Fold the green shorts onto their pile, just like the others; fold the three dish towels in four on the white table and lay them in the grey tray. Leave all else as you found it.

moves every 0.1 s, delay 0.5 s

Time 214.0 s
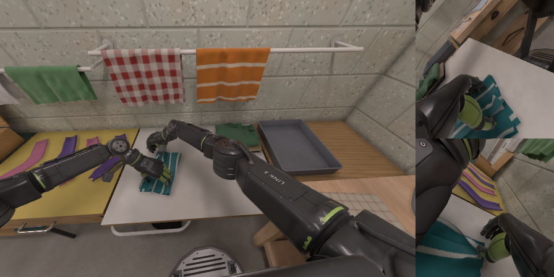C545 R436640366483599504404483523023t515528624i521566625m504566625r488566621l473567610e516577307 L446643325499600501401499516071t515495624i521410625m505410625r488411622l473410609e384575271 E492545

L503499499502500509500t500497500i500501500m500502500r500501500l499498500
L504500498501500506500t500495501i500503500m500505500r500505500l499502500
L505501498500500504500t500494500i500504499m500505499r500506500l499503500
L506502498500500503500t500495500i500509500m500505500l500504500
L506502498t500495500i500505500m500505500r500505500l500504500
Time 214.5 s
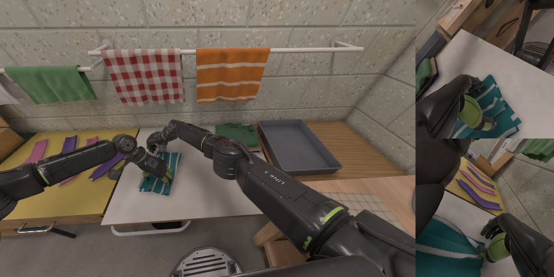C545 R436640366483599504404483523023t515528624i521566625m504566625r488566621l473567610e516577307 L447641325483598502403483515071t515495624i521410626m504410625r488410622l474412609e386571276 E492545

L505502498t500496500i500505500m500505500r500505500l500504500
L504502498t500496500i500505500m500505500r500505500l500504500
L502502499500500497500t500496500i500505500m500505500r500505500l500504500
L500503499499500492500t500496500i500505500m500504500r500505500l500504500
L499503499498500489500t500496500r500504500l500504500
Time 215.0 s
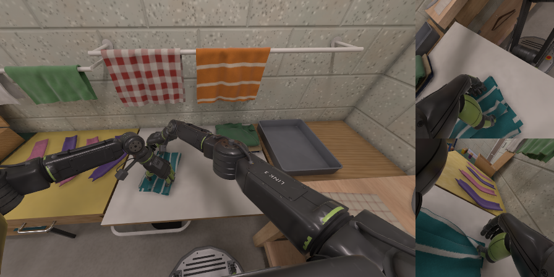C545 R436640366483599504404483523023t515528624i521566625m504566625r488566621l473567610e516577307 L449640324472596504405471515058t515489624i521416625m504417625r488416622l472415609e388570279 E492545

L499503499498500489500t499500500i500500501m500501500r500506500l500506500
L498503499498500490500t500494499i500503500m500502500r500507500l500507500e496505493
L498503499499500491500t499500500i500499500m500499500r500501500l500501500
L499503499499500492500t500494499i500503499m500502499r500503500l500503500
L499502499499500492500t500500501i500499500m500499500r500496500l500496500
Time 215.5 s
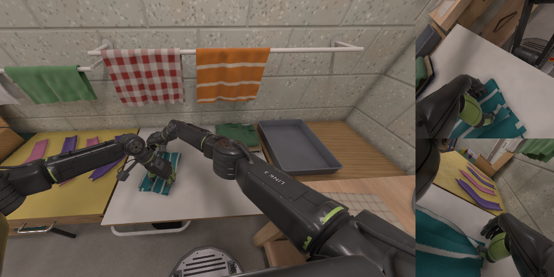C545 R436640366483599504404483523023t515528624i521566625m504566625r488566621l473567610e516577307 L450641324477597503404477515043t515483624i521425625m504426625r488424622l472421609e388571278 E492545

L499502499499500495500
L499501499500500498500
Lt500502500
L501501499t500503500
hold
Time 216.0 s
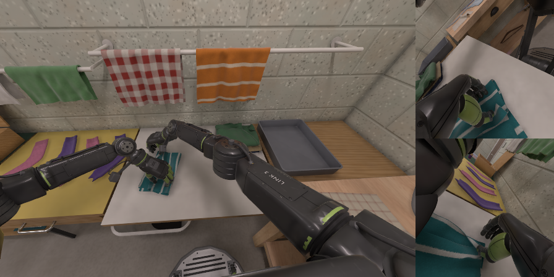C545 R436640366483599504404483523023t515528624i521566625m504566625r488566621l473567610e516577307 L450643324495600500401495515037t515479624i521428625m504428625r488429622l472427609e386575274 E492545

Lt500503500
L500502499t500503500i501499501
L500503499
Lt500504501
L501502498m500499501
Li500499500
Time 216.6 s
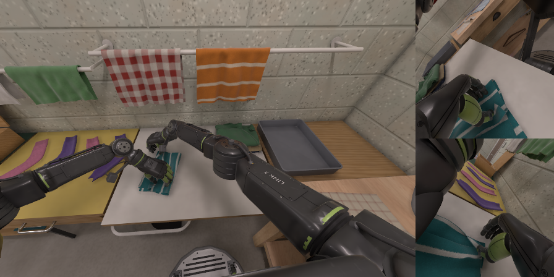C545 R436640366483599504404483523023t515528624i521566625m504566625r488566621l473567610e516577307 L450643324500600500401500515037t515479624i521427625m504427625r488426622l472424609e385576272 E492545

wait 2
Lt500507500i499495500m500496500r500497500l500497500
L498502499499500500500i499494500m500495500
L497502499t500511500i499490500m500492500r500494500l500494500
L496502499499500499500t500510500i500491500m500493500
L496502499t500512500i500489500m500490500r500494500l500494500
L496503499500500499500t500512499
L496503499500500499500t500515499i500491499m500491499r500494500l500495500
L495502499500500499500t500516499i500491499m500493499
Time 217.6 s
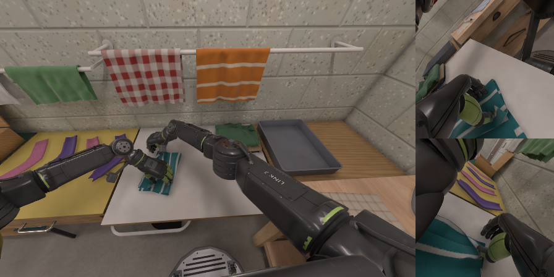C545 R436640366483599504404483523023t515528624i521566625m504566625r488566621l473567610e516577307 L450643324501600500401501515042t515482624i521425625m504425625r488424622l472422609e385576272 E492545

L495502499499500499500t501519499i500489499m501491499r500494500l500495499
L495503500499500499500t501518499i501491499
L496503500t501519498i501489499m500493500r500494500l500495498
L496502499t502513498i500498500m500499501
L496502499t502511498i500500501m499499501r500494500l500495498
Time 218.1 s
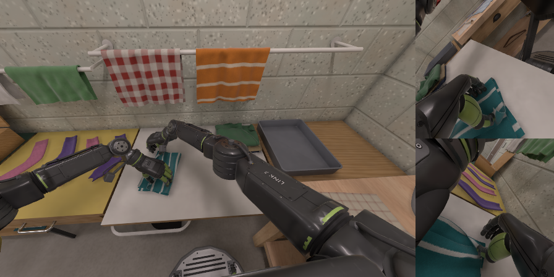C545 R436640366483599504404483523023t515528624i521566625m504566625r488566621l473567610e516577307 L448643325502600500401502515059t514488624i521415625m504414625r488416622l472413610e384576272 E492545

L496501499t502506499i500502501l500495498
L496501499t501505500i500498501m500497501r500494500l500493497
L496501499t501501500m500497500
L497502500t500497501
L498502499t500494502
